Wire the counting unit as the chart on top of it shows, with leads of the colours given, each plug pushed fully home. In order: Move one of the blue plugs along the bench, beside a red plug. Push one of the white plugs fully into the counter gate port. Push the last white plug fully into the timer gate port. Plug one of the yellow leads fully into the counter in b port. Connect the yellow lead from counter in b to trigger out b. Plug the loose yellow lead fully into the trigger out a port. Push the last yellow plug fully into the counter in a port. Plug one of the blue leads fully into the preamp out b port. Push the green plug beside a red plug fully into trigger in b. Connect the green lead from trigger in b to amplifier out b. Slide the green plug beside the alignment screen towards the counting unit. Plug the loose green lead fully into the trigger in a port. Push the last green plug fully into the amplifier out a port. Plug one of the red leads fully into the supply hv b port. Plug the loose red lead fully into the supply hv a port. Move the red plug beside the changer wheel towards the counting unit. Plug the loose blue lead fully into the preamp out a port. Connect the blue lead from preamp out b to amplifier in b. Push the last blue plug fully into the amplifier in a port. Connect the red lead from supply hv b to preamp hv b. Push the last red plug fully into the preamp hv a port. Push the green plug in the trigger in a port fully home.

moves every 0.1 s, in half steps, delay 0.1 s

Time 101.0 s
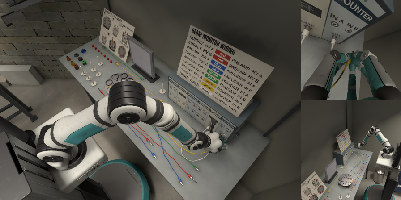C556 R576727333571568518514510402007t500490644i510497644m505508644r495514646l487491646e476599317

R493524454506534500500i495502497
R495528454506534500500l507507496
R498528455506534500500
R498530455504534501500
R496532455502534501500
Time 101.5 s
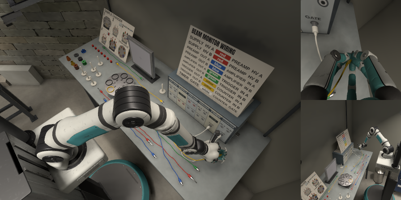C556 R575736319574568498480518404008t500490645i510497644m506508644r495514646l487491646e480605316

R496532457502534499500
R497532459502534499500
R498534463502534499500
R501532466502534499500
R499532473502534499500
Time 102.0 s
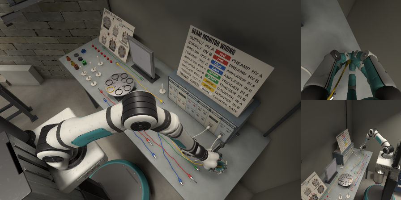C556 R574745308570568478454520414008t500490645i510497644m506508644r495514646l487491646e483612317

R498528480502534499500
R499524488502530501500
R498518494502526501500
R498518499502514499500
R498520501
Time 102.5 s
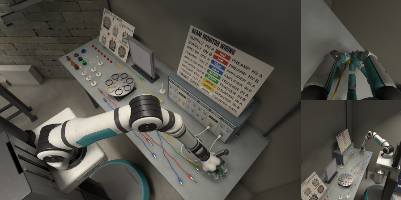C556 R574753303561569461431522431008t500490645i510497644m506508644r495514646l487491646e486621321

R498520499
R499516498r503490496l507506496
Rt500500499i499500499m500500499r501493497l503505497
R498500501t500493501i506498501m504505501r496499499l497503499
Rt500489501i510497502m507509502r493503500l493501500
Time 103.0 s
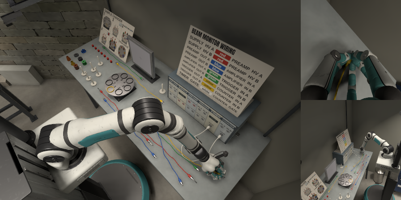C556 R574758303560569460430522432008t500489645i510497644m506508644r495515647l487491646e487625321

Rt500490502i510497502m506509503r493504500l493501501
R498498499t500494501r493503500l493502501
Rm502503501r494501500l495503501
R496498499500502500500
Rt500498500i502500500m501502500r495502500l495502500
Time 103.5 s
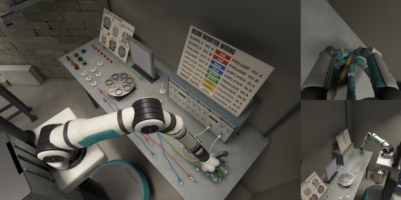C556 R574757303560569460430522432027t500478647i521493646m512517647r488518646l480492646e487625321

R498496501t500495500i505499500m503504500r493505500l491501500
R498492501t500493500i507498500m504506500r491508501l488500500
Rm504505500r492508501l489499501
Rl491498501
hold
